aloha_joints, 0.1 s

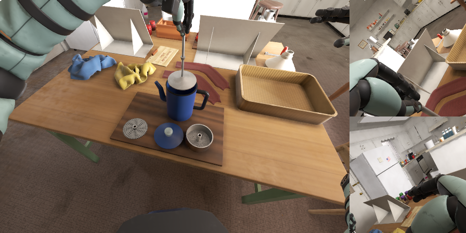R joints 31 54 44 122 -113 88 -134, 452 -327 1174, 27 94 -19, 96 -26 11, 81, tips 13 -10 103, 18 89 104, 3 90 105. L joints 103 37 -46 92 89 -84 57, 574 -69 1128, 26 -21 -94, -68 66 -33, 0, tips 13 -34 105, 18 -45 105, 4 -47 105. Torso joints 165. Camera 195 -10 1269, 59 -7 -80, -9 -100 2
[1.803, 0.641, -0.804, 1.606, 1.547, -1.469, 0.995, 0.00, 0.013, -0.034, 0.105, 0.018, -0.045, 0.105, 0.004, -0.047, 0.105, 0.544, 0.942, 0.774, 2.121, -1.976, 1.540, -2.331, 1.00, 0.013, -0.010, 0.103, 0.018, 0.089, 0.104, 0.003, 0.090, 0.105, 0.165]

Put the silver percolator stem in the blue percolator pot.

[1.792, 0.638, -0.809, 1.619, 1.533, -1.462, 1.004, 0.00, 0.013, -0.038, 0.103, 0.018, -0.043, 0.105, 0.004, -0.045, 0.104, 0.544, 0.941, 0.774, 2.121, -1.976, 1.541, -2.331, 1.00, 0.013, -0.010, 0.103, 0.018, 0.089, 0.104, 0.003, 0.090, 0.105, 0.165]
